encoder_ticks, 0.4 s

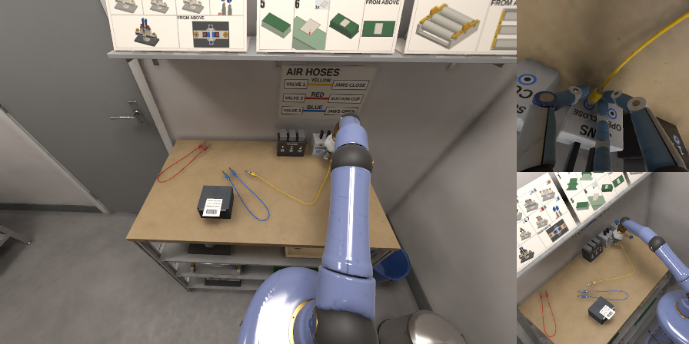R joints 9 61 -15 50 24 53 -114, 752 -154 50, 34 2 -94, 1 100 2, 16, tips 0 -32 147, 7 4 147, -8 4 147. Torso joints 530. Base. Camera 21 154 694, 68 3 -73, 4 -100 0
2145,2744,1878,2613,2318,2647,748,16,0,-32,147,7,4,147,-8,4,147,530,0,0,2048

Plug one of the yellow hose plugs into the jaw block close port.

2147,2659,1913,2823,2393,2426,623,16,0,-32,147,6,4,146,-7,4,146,530,0,0,2048
